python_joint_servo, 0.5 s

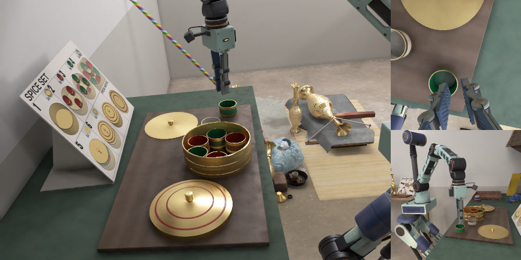R joints 30 40 -25 78 18 67 -78, 435 -410 100, 0 1 -100, 36 -93 0, 21. Torso joints 258. Camera 529 645 567, 0 -87 -50, -99 7 -12
arm.servo_j([0.519, 0.691, -0.441, 1.358, 0.308, 1.162, -1.366])
arm.gripper.move(0.021)
torso.move(0.258)

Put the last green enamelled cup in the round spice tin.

arm.servo_j([0.521, 0.706, -0.434, 1.374, 0.313, 1.131, -1.367])
arm.gripper.move(0.020)
